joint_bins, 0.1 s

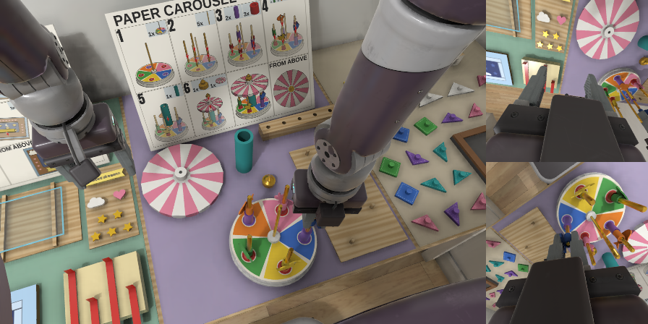R joints -25 24 61 91 9 5 -146, 314 -69 938, -1 1 -100, 32 95 0, 15. L joints 6 43 17 96 0 24 -7, 464 235 1011, 0 0 -100, 0 -100 0, 66. Torso joints 880. Base. Camera 149 109 1469, 49 -16 -86, -31 -95 0

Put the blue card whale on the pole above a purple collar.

128 129 130 126 129 128 127 28 128 128 128 128 128 128 128 180 128 128 128 128
